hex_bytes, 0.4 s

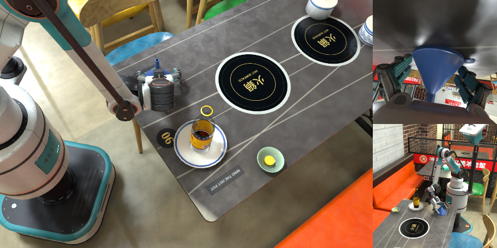R -61 895 655, -10 66 74, -99 0 -13, 112. Camera 918, 4 88 46, 100 -4 0

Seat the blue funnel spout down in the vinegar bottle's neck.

7C87FB7D28068147FC356
